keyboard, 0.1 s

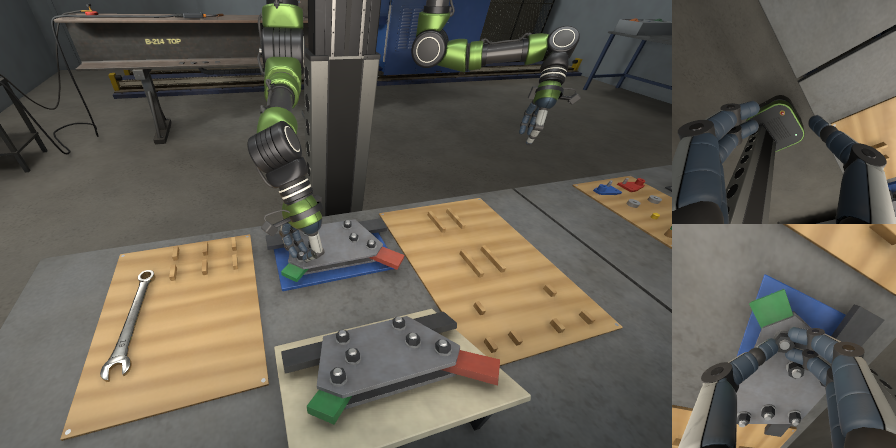R -55 486 490, -3 100 5, -72 -5 69, 7, tips 0 -14 143, 12 13 145, -12 8 144. L 593 373 907, 0 100 1, -31 0 -95, 55, tips 0 37 146, 12 -35 146, -12 -36 146. Base. Camera 537, 2 63 77, 100 -4 0

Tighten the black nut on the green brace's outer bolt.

R> r1 e2 x7 index 0 3 2
